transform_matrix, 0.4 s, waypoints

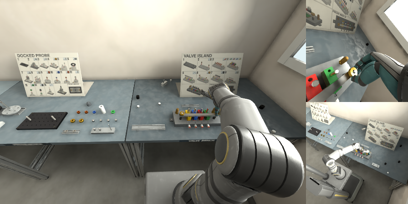R 412 -215 81, 0 0 -100, 33 -94 0, 12, tips 6 25 103, 16 53 104, 3 47 103. Base. Camera 21 156 552, 72 -2 -69, -3 -100 0
matrix: 0.943 0.334 -0.002 0.412 0.334 -0.943 -0.004 -0.215 -0.003 0.003 -1.000 0.081; gripper: 0.012; thumb: 0.006 0.025 0.103; index: 0.016 0.053 0.104; middle: 0.003 0.047 0.103
base: 0.000 0.000 0.000

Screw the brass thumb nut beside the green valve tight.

matrix: 0.982 0.190 0.002 0.414 0.190 -0.982 -0.005 -0.214 0.001 0.006 -1.000 0.082; gripper: 0.000; thumb: 0.022 0.060 0.085; index: 0.017 0.029 0.092; middle: 0.004 0.040 0.100
